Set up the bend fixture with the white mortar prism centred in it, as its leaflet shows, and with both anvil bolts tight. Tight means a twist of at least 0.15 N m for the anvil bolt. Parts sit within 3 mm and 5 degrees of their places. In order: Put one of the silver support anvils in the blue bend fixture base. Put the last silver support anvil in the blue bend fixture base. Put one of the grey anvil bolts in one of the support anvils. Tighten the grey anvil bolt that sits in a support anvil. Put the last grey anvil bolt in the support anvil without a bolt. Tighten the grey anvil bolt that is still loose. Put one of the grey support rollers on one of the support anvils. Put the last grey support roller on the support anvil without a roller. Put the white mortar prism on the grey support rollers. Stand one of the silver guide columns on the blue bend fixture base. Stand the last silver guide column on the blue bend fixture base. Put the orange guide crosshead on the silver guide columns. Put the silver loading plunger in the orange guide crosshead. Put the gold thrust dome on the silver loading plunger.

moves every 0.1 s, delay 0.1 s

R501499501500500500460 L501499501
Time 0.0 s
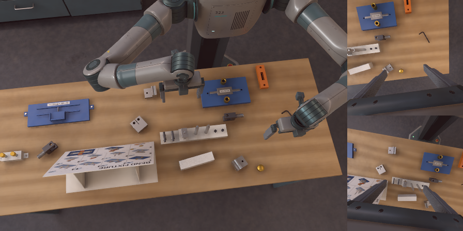C572 R509780362500600501599500513128e434750375 L610793328500600500599500513128e673748381

R506503497500503500460e502497498 L505495502e503495503
R514511491500506500460e505491497 L512488503e507486506
R526522481500513500500e511483493 L524477504e514469514
R539533472500519500500e520475488 L536465505e519454522
R548541463499523500500e531479481 L546456505e522451527
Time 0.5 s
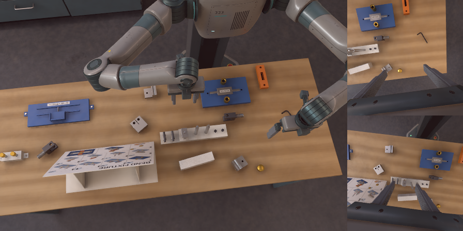C572 R512783360500600501600500508070e435748374 L613791328500600500599500513128e675744382

R553545457499526500500e542492473 L551450505e522452530
R555547454499527500500e548507468 L552449506e519459528
R556548453499528499500 L549450507e516461528
R556549453498528499500 L543456507e511466524
R556550453498528499500 L535464506
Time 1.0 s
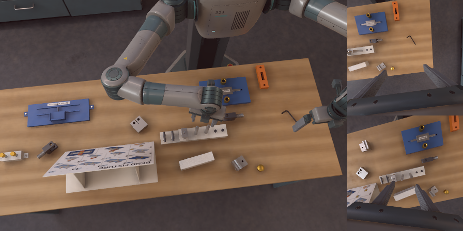C572 R534802341499600502595501470070e451745364 L634771330500600500599500513128e684725394

R556550455498527500500 L523475504
R556550455499527500500 L513486503
R556550456498527499500
R556551456498528499500
R555549458498527499500
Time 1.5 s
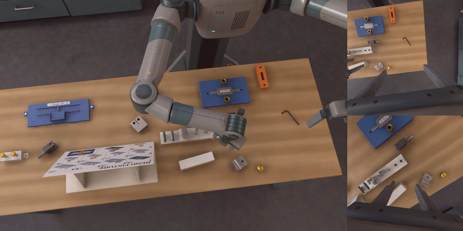C572 R556822323500600502578501437070e475754354 L642763331500600500599500513128e686719400

R554547460498526499500
R545542466498522499500
R533535476499516499500
R518524486
R508513494 L498499501
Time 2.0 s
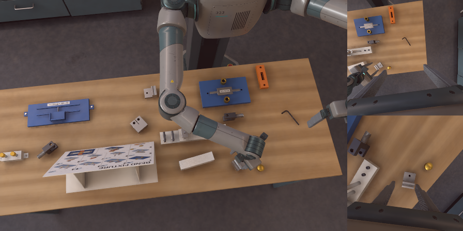C572 R575839309500600501555501417070e499765350 L642763331500600500599500513128e686719400

R502505498499502500500
R500501500499501500500
hold
hold
hold
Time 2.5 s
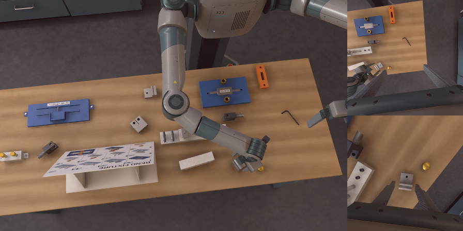C572 R576842308500600501553501415070e502767350 L642763331500600500599500513128e686719400

hold
R498499502 L498498502
R498498502 L497498503
hold
L498498502
hold
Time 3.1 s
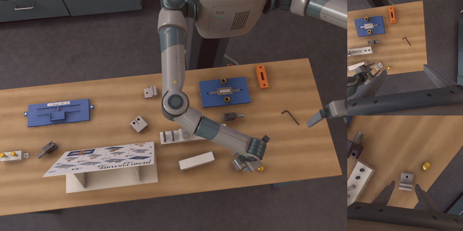C572 R576842308500600500553500415070e502767350 L641763331500600500599500513128e686719400

hold
R498507500
R498516498
R498524498
R499527498
R499522500
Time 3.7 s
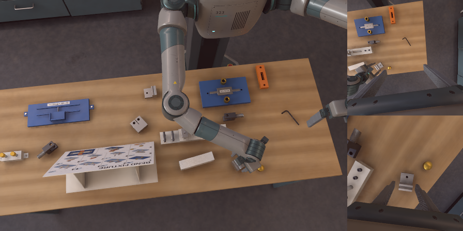C572 R576846308500600501553501415070e502769351 L642763331500600500599500513128e686719400

R500517501
hold
R500504501
hold
hold
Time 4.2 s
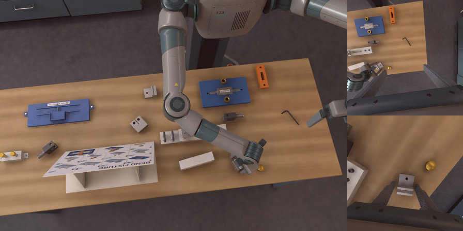C572 R576852307500600501553500415070e503773351 L642763331500600500599500513128e686719400

R499499501
R499499501500500499460
R499499501500500499460
R499499501500500499460
R499499501500500500490
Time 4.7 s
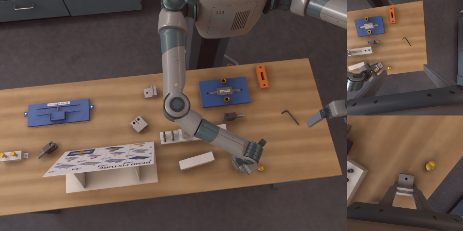C572 R576852307500600501553500415049e503773351 L642763331500600500599500513128e686719400

R499497501500500500490
R499494501500500500490
R499487501
R499478501
R499469501
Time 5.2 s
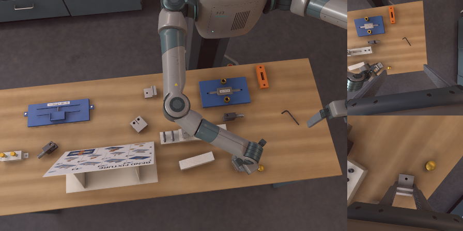C572 R576852307500600501553501415050e503773351 L642763331500600501599500513128e686719400

R499460501
R499453501
R500447501
R499447501
R499454501
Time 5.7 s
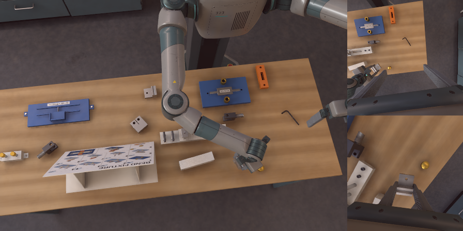C572 R576837307500600501553500415050e502765350 L642763331500600500599500513128e686719400

R498466501
R498480501
R499490501
hold
hold
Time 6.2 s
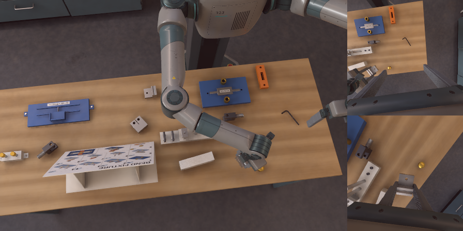C572 R576825307500600501553501415050e502758350 L642763331500600500599500513128e686719400

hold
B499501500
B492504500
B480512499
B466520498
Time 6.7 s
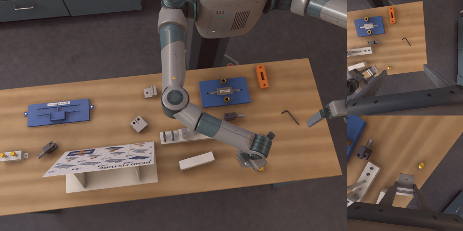C572 R576826308501600501553501415050e502758351 L642763332500600501599500513128e687719401

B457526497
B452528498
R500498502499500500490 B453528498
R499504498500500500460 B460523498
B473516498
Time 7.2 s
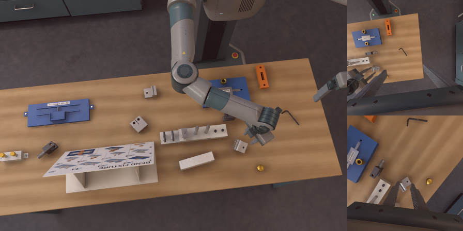C572 R586824334501600500553500415024e510757374 L652762358500600500599500512128e696719422

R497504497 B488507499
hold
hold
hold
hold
